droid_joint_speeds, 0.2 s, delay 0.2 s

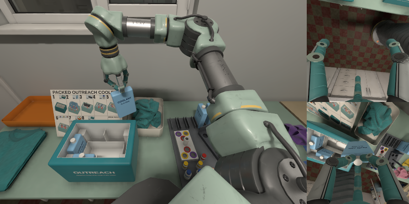R joints 111 36 -99 90 -118 118 -35, 538 -224 406, 4 -9 -100, -67 -74 4, 15, tips 0 -14 145, 12 7 145, -15 9 145. L joints -14 133 16 85 -85 112 -119, 413 465 541, 0 0 -100, 0 -100 0, 142, tips 0 82 147, 71 -41 147, -71 -41 147. Torso joints 485. Base. Head -38 41. Camera 93 -51 729, 59 -46 -66, -62 -79 0

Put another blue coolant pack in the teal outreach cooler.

[-0.01, -0.71, -0.04, -0.76, -0.05, 0.14, 0.50, 0.92, 0.000, 0.000, 0.000, 0.006, -0.012, 0.000, 0.003, -0.002, -0.006, 0.00, 0.00, 0.00, 0.00, 0.00, 0.00, 0.00, 0.00, 0.000, 0.000, 0.000, 0.000, 0.000, 0.000, 0.000, 0.000, 0.000, 0.000, 0.000, 0.000, 0.00, 0.00, 0.00]
